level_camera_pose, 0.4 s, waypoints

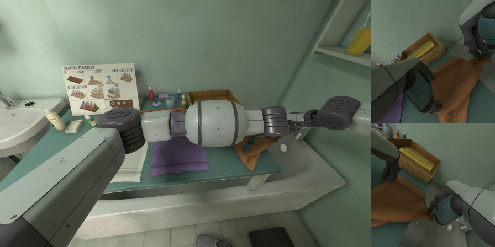R 445 472 452, 0 100 2, -11 -2 99, 0, tips 20 47 154, 31 66 155, 5 64 155. L 265 481 418, 0 100 1, 11 1 -99, 70, tips 21 -13 153, 30 -103 154, 6 -103 154. Base. Head -6 41. Camera 527, 0 66 75, 100 0 0
R611618363500600502489498599000t500500500i500500500m500500500 L566620355500600501511501401070t500500500i500500500m500500500 B500500500 E500500

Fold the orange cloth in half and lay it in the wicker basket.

Rt506535484i498478490m501488493 L566622354500600501511501401070m500501500
